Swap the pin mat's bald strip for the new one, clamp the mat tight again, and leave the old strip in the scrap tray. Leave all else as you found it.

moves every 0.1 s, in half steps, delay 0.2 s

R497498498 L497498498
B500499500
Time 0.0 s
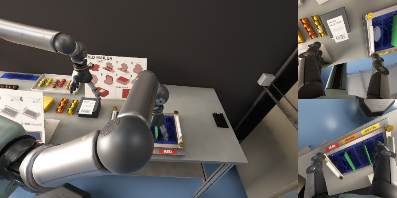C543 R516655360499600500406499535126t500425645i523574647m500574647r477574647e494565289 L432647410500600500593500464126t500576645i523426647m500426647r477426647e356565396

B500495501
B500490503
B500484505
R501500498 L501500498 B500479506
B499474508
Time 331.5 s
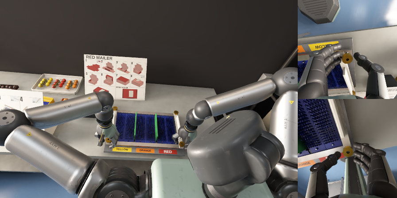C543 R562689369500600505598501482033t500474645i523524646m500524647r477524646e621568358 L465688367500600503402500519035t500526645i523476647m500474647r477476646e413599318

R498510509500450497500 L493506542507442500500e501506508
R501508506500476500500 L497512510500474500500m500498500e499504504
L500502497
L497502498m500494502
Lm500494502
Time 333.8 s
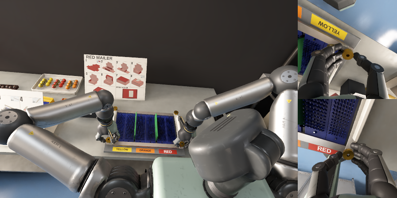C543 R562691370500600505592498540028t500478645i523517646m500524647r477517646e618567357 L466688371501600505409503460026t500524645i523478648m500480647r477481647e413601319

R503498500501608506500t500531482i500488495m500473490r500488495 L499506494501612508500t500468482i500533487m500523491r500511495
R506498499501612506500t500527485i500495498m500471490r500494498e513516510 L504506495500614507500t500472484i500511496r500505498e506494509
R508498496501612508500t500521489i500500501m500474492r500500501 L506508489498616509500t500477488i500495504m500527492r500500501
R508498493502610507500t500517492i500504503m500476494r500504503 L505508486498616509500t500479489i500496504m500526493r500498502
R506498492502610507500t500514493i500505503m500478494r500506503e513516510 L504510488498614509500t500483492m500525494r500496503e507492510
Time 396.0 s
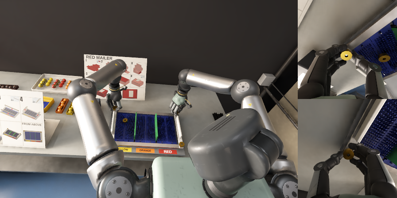C543 R562692429500600493415496447024t500481645i523512646m500522648r477512646e604595373 L465689428500600496571497430023t500519645i523490645m500478647r477491644e448602361

hold
L502498497
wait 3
L503498500t500492497m500511497
L503498500500502500500t500497499m500504499
L503498500500504500500t500501500m500499500
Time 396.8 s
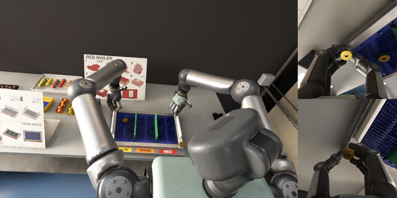C543 R562692429500600493415496447024t500481645i523512646m500522648r477512646e604594373 L465689428500600496571497430023t500519645i523490644m500478648r477491645e448602361

L503496500i500499500r500499500
L503482500t500501500i500498500m500499500r500498500
L502464497m500499500r500498500e511478499
L504450488502512501500t500502500i500497500m500497500r500497500e507460490
L503448477502530501500t500505500i500491501m500495499r500491501e498458483
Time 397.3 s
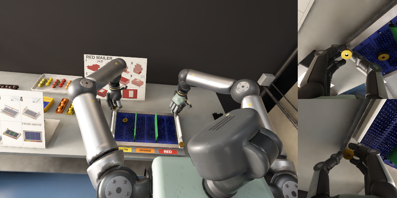C543 R562692429500600493415496447024t500481645i523512646m500522648r477512646e604594373 L465687429500600496570497429027t500521645i523489644m500476648r477490645e449601361

L504464462503556500500i500490502m500498499r500488502e479468474
L505484451503578500500i500491502m500501499e467476467
L504494445503590500500i500494501m500503500r500493501e465480463
L505496444503590500500e465484463
L505498444501590498500m500502500e465488463
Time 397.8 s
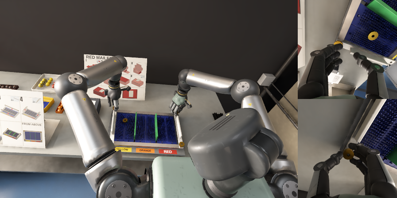C543 R562692429500600493415496447024t500481645i523512646m500522648r477512646e604594373 L466678420498600499527499404034t500525645i523479646m500474647r477479646e444591354

Rt500504499 L505498444502592497500e466490462
L505500444501592496500e466496462
L505498444501592496500e466506466
L507498445501592496500e468504466
L504498445501592496500e474500468
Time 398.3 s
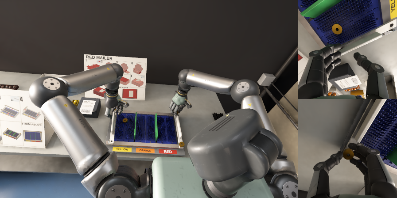C543 R562692429500600493415496447024t500481645i523512646m500522648r477512646e604595373 L467678406500600502451502413032t500526645i523476646m500476647r477476646e433588341

L505498451500582497500e481500473
L504498455500572497500e486500479
L505498466498554499500
L504498478498536499500
L501498488498518499500
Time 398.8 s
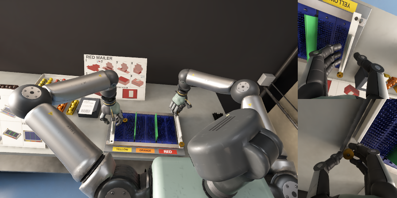C543 R562692429500600493415496447024t500481645i523512646m500522648r477512646e604595373 L468678392505600501402505481032t500526645i523476646m500476647r477476646e425588331

hold
hold
hold
hold
L504518498t500498500i500501500m500503500r500501500
L503536500t500495500i500504500m500506500r500505500
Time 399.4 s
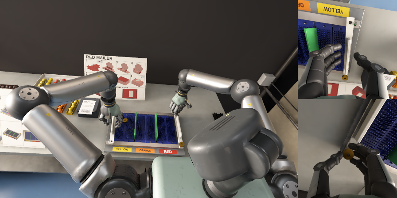C543 R562692429500600493415496447024t500481645i523512646m500522648r477512646e604594373 L468678390506600500400506493032t500526645i523476646m500476647r477476646e424588330

L501542498
L501536498t500495500i500504500
L502520497t500496499i500501500m500503499
Lt500489496i500505499m500507498r500505499
Lt500499500i500501500m500501500r500501500
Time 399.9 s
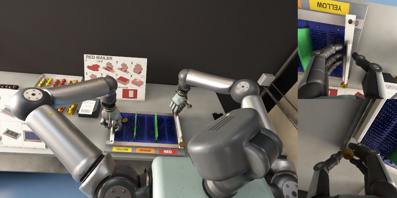C543 R562692429500600493415496447024t500481645i523512646m500522648r477512646e604594373 L468687390506600500400505493023t500521645i523480646m500481647r477481646e423592332

Lm500499500
Lt500504502m500497501
hold
L503498500
hold
hold
